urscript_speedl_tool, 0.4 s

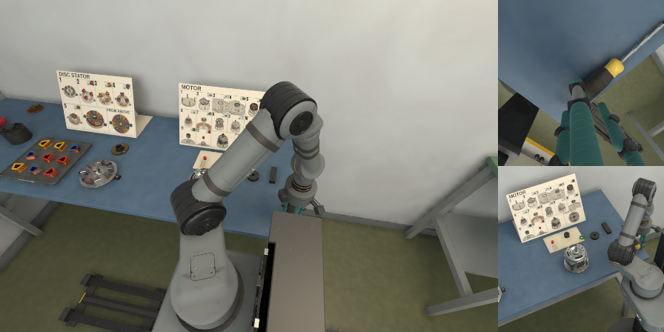R 167 772 416, 0 100 0, 19 0 98, 55. Base. Camera 816, 0 76 65, 100 0 0

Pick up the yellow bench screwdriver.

speedl(in_tool([0.002, 0.000, 0.058, 0.00, 0.00, 0.00]), a=5)
rq_move(145)
set_base([0.000, 0.000, 0.000])
